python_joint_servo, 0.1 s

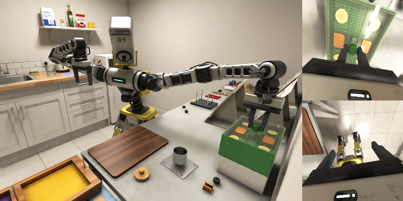R joints 122 37 -78 118 -51 104 -92, 281 -111 262, 0 0 -100, 0 -100 0, 110. L joints 25 108 -28 41 -77 101 -68, 170 752 189, 0 -1 -100, -20 -98 1, 29. Torso joints 350. Base. Camera 830 714 486, -79 -51 -35, -55 84 0
right.servo_j([2.135, 0.652, -1.359, 2.061, -0.895, 1.809, -1.599])
right.gripper.move(0.110)
left.servo_j([0.434, 1.892, -0.496, 0.708, -1.341, 1.766, -1.184])
left.gripper.move(0.029)
torso.move(0.350)
base.move(0.000, 0.000, 0.000)

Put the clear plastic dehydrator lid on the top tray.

left.servo_j([0.453, 1.894, -0.515, 0.721, -1.340, 1.763, -1.177])
left.gripper.move(0.001)
